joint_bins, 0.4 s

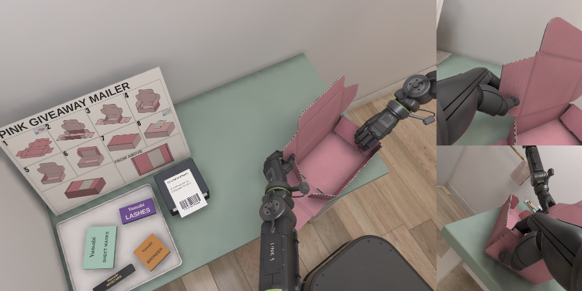R joints 84 41 -127 88 -12 33 70, 457 -104 816, -2 27 -96, -6 96 27, 21, tips 13 25 103, 17 58 105, 4 60 104, -11 61 102, -23 60 92. L joints 53 57 -84 96 11 1 123, 547 138 884, 8 -86 -50, -100 -7 -4, 0, tips 19 -38 103, 19 -47 107, 4 -44 104, -10 -34 99, -23 -40 92. Torso joints 735. Base. Camera 372 501 1738, 34 -24 -91, -58 -81 0

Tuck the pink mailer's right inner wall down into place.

136 120 118 128 122 123 137 20 128 128 128 128 128 128 128 128 128 128 128 128 128 128 128 128 128 128 128 128 128 128 0 127 128 128 128 127 129 128 130 127 128 128 128 128 128 128 128 128 128 128
